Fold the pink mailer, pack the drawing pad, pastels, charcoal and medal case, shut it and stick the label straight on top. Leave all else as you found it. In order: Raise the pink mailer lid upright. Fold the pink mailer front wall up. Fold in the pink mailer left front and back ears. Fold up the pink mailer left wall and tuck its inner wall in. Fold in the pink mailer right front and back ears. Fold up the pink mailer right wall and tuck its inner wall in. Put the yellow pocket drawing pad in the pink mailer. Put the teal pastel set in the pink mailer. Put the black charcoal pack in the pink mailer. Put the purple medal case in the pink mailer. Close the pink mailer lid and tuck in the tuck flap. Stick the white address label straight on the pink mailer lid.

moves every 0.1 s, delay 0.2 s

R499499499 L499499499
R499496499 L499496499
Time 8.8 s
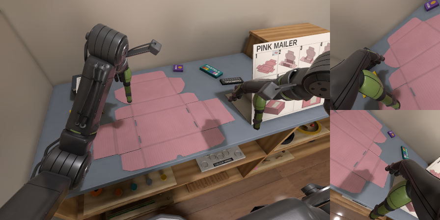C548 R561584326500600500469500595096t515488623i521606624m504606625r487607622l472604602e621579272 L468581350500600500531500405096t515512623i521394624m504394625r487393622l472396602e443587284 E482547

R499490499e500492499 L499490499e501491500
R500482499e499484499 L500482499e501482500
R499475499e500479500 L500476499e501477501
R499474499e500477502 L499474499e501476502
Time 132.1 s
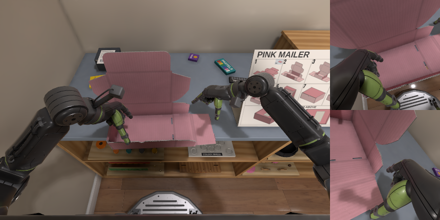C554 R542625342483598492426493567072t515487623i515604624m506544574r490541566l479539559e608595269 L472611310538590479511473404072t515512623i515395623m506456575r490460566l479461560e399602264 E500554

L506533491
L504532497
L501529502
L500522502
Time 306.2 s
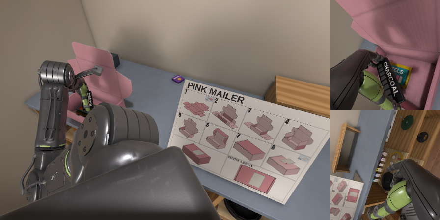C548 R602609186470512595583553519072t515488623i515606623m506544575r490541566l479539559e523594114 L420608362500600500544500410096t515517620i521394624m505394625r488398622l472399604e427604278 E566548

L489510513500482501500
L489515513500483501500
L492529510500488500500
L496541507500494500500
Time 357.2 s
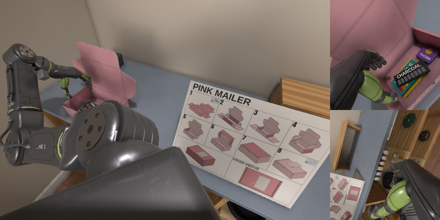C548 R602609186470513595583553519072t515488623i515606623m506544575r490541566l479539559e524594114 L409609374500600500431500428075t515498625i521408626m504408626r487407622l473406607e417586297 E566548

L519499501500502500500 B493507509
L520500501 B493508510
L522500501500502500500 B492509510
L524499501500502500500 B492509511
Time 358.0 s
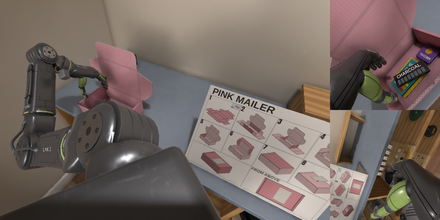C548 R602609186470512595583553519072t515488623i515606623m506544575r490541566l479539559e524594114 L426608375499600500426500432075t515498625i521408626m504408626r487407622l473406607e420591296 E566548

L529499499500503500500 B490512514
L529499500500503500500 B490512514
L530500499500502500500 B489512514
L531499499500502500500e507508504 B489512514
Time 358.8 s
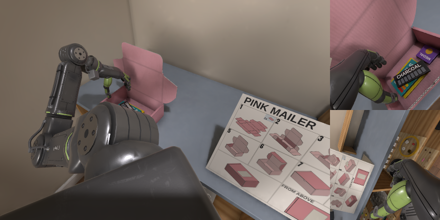C548 R602609186470513595583553519072t515488623i515606623m506544575r490541566l479539559e523594113 L452608375499600500421500439075t515498625i521408626m504408626r487407622l473406607e425597299 E566548

L531499497500503499500 B488512515
L531499496500503500500 B488513515
L530499496500503500500 B489512514
L530500497500503500500 B490512514
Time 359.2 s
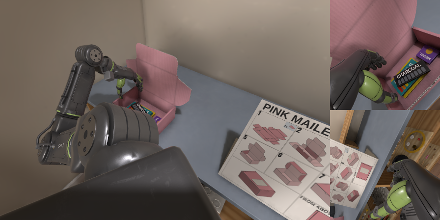C548 R602609186470513595583553519072t515488623i515606623m506544575r490541566l479539559e523594113 L465608373500600500418500443075t515498625i521408626m504408626r487407622l473406607e427598301 E566548

L531499496500503500500 B490512514
L529499495500503500500 B490512514
L528499495500503499500 B490511513
L526500495500502499500 B490511513
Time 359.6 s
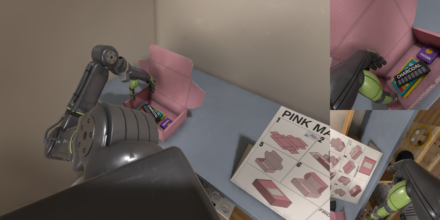C548 R602609186470513595583553519072t515488623i515606623m506544575r490541566l479539559e523594113 L479608371499600501416500446075t515498625i521408626m504408626r487407622l473406607e429599305 E566548

L525499495500502500500 B490510512
L525499495500503500500 B491510512
L524499495 B492510511
L522500496500502500500 B492509511
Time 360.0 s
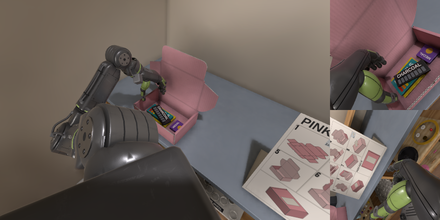C548 R602609186470513595583553519072t515488623i515606623m506544575r490541566l479539559e523594113 L490608369500600500414500450075t515498625i521408626m504408626r487407622l473406607e431600309 E566548

L520500496500502500500 B493508510
L518499495500502500500 B493508509
L518499495500502500500 B494507508
L516499497 B494506507
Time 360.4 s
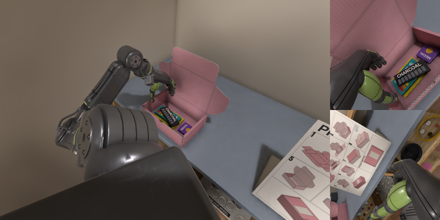C548 R602609186470513595583553519072t515488623i515606623m506544575r490541566l479539559e523594113 L499608367500600500412500452075t515498625i521408626m504408626r487407622l473406607e433599313 E566548

L515499497500501500500 B495506507
L513499497 B496505506
L510500497500501500500 B496504505
L508500498 B497503504
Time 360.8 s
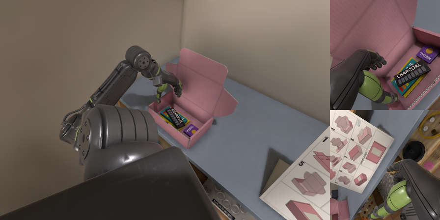C548 R602609186470513595583553519072t515488623i515606623m506544575r490541566l479539559e523594114 L506608366500600500411500454075t515498625i521408626m504408626r487407622l473406607e435599316 E566548

L507499498500501500500 B498503503
L506499499 B498502502
hold
L502500499
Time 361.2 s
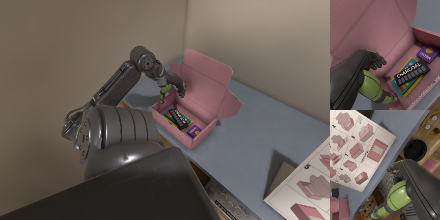C548 R602609186470512595583553519072t515488623i515606623m506544575r490541566l479539559e523594114 L509608365500600500410500456075t515498625i521408626m504408626r487407622l473406607e435598318 E566548

L504500497 B500501501
L505500497 B500502502
L506499498500501500500 B499503503
L507500498 B498504504
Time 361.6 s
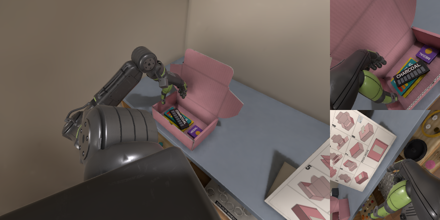C548 R602609186470512595583553519072t515488623i515606623m506544575r490541566l479539559e523594114 L510608364500600500410500456075t515498625i521408626m504408626r487407622l473406607e436598319 E566548

L508500496 B498505504
L510500495500501500500 B498506505
L513499495500502500500 B497507507
L514499494 B497507508
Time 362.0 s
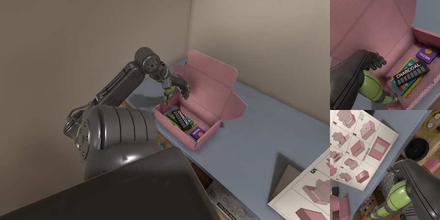C548 R602609186470512595583553519072t515488623i515606623m506544575r490541566l479539559e523594114 L513608362500600500410500457075t515498625i521408626m504408626r487407622l473406607e437598319 E566548

L515500493500502499500 B497508508
L517500491 B497509509
L518500491500502500500 B496510510
L519500490500502500500 B495511510
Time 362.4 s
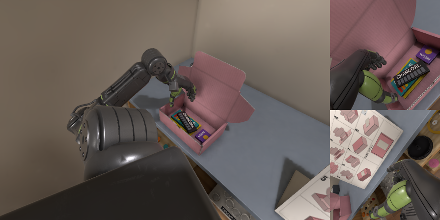C548 R602609186470512595583553519072t515488623i515606623m506544575r490541566l479539559e523594114 L519608359500600501409500459075t515498625i521408626m504408626r487407622l473406607e439598322 E566548

L519500489499502500500 B495512511
L520499488500503500500 B495512512
L522500488500503500500 B495513512
L523499487500502500500 B495514513
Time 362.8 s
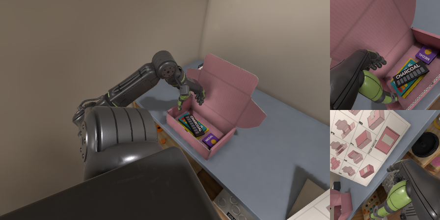C548 R602609186470512595583553519072t515488623i515606623m506544575r490541566l479539559e523594113 L527608354500600500407500462075t515498625i521408626m504408626r487407622l473406607e442596327 E566548

L523499486500502500500 B495514514
L523500486500503500500 B495514514
L524500485499503499500 B494515514
L525500484499503499500 B494515514
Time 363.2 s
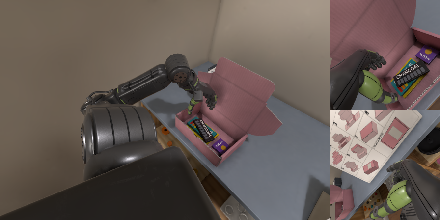C548 R601609186470513595583553519072t515488623i515606623m506544575r490541566l479539559e523594113 L537608348500600501406500466075t515498625i521408626m504408626r487407622l473406607e447593333 E566548

L524500483500503500500 B494515515
L525499483500503500500 B494515515
L525499483500503499500 B494516515
L524500482500503499500 B494516515
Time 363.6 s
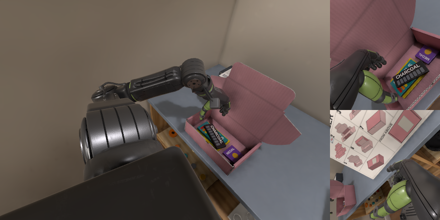C548 R601609186470513595583553519072t515488623i515606623m506544575r490541566l479539559e523594113 L547608341499600500405500470075t515498625i521408626m504408626r487407622l473406607e455589340 E566548

L524500482499503500500 B493516515
L524500482499503500500 B493515515
L523499482500503500500 B494515515
L522499482500503500500 B495515515
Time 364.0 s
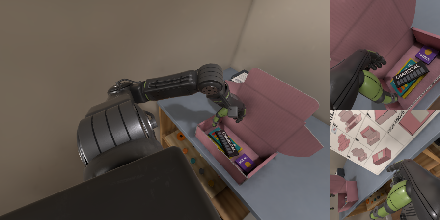C548 R601609186470513595583553519072t515488623i515606623m506544575r490541566l479539559e523594113 L558609333500600500403500475075t515498625i521408626m504408626r487407622l473406607e467589345 E566548

L523500482500503499500 B494515515
L521500482500503499500 B494515514
L519499482500503500500 B494514513
L519499483500503500500 B495514513
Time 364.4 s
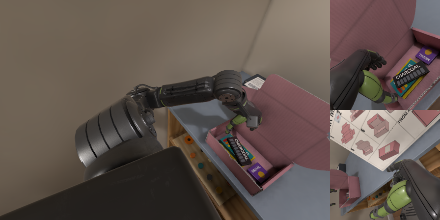C548 R601609186470513595583553519072t515488623i515606623m506544575r490541566l479539559e522594113 L568609325500600500402500479075t515498625i521408626m504408626r487407622l473406607e480594344 E566548

L519500483 B495513513
L518500483500502500500 B495513512
L517499484500503500500 B495512512
L515499486500503499500 B496511511
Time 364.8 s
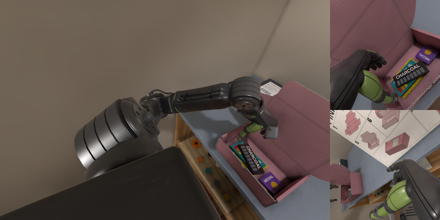C548 R601609186470513595583553519072t515488623i515606623m506544575r490541566l479539559e522594113 L576609317500600500402500483075t515498625i521408626m504408626r487407622l473406607e492598341 E566548

L514499486 B496510510
L513499487500502500500 B496510509
L512500488 B496509509
L510500490500501500500 B497508508
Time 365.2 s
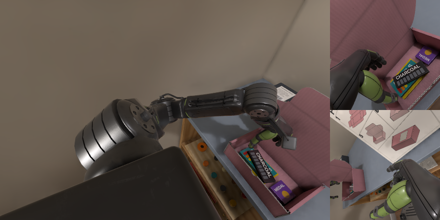C548 R601609186470513595583553519072t515488623i515606623m506544575r490541566l479539559e522594113 L583608311500600501401500486075t515498625i521408626m504408626r487407622l473406607e501599338 E566548

L509499490499502500500 B497507507
L508499491 B498507506
L507500493 B498506505
L505500495500501499500 B498504504
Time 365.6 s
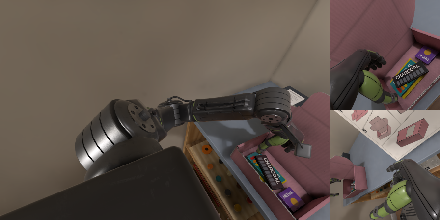C548 R601609186470512595583553519072t515488623i515606623m506544575r490541566l479539559e522594114 L588608306500600500401500489075t515498625i521408626m504408626r487407622l473406607e507600335 E566548

L504499496 B498503504
L503499497 B499503503
L501500499
L500500500
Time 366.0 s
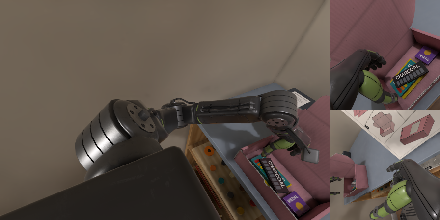C548 R601609186470512595583553519072t515488623i515606623m506544575r490541566l479539559e522594114 L590608303500600500400500490075t515498625i521408626m504408626r487407622l473406607e510600334 E566548

hold
hold
hold
hold
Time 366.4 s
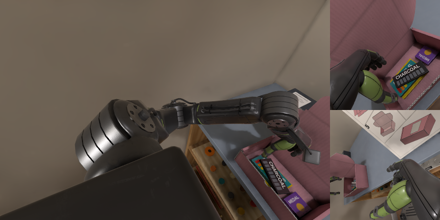C548 R601609186470512595583553519072t515488623i515606623m506544575r490541566l479539559e522594114 L590608303500600500401500490075t515498625i521408626m504408626r487407622l473406607e510600334 E566548

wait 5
E499500
E486501
E460502
E426503
E395503
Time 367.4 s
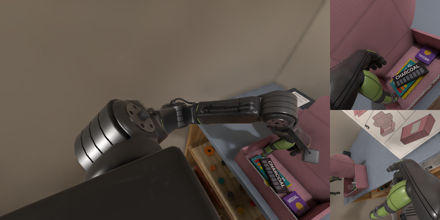C548 R602609187468512594582553521072t515488623i515606623m506544575r490541566l479539559e524594114 L589608304500600500401500489075t515498625i521408626m504408626r487407622l473406607e508600334 E565548

E373504
E362504
E365505
E381504
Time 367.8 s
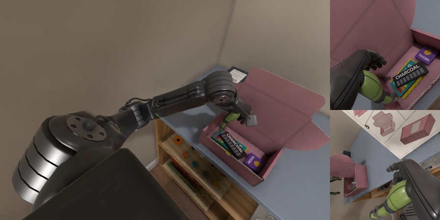C549 R609609229435512575568553551072t515488623i515606623m506544575r490541566l479539559e566593132 L552608332500600500413500451075t515498625i521408626m504408626r487407622l473406607e467600329 E542549

E408503
E443502
hold
hold
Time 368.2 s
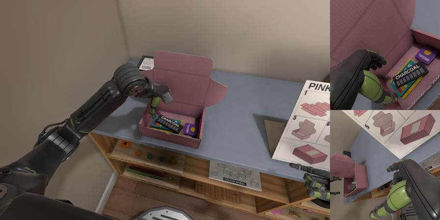C550 R593608285405512530532553578072t515488623i515606623m506544575r490541566l479539559e606593179 L491608344500600500450500413075t515498625i521408626m504408626r487407622l473406607e419600296 E511550

hold
hold
hold
hold
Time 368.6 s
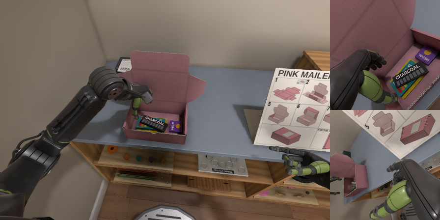C550 R587608294403512521524553581072t515488623i515606623m506544575r490541566l479539559e610593189 L480608342500600500459500409075t515498625i521408626m504408626r487407622l473406607e413600288 E506550

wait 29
Lt500502500i500498500m500499500
Lt500506500i500493500m500495500r500497500l500499500
Lt500510499i500492500m500490500r500493500l500496498
Lt500511499i500493500m500488500r500489500l499492496
Li500493499m500491500r500490500l500493497
Lr500493500l500493497
Ll499494497
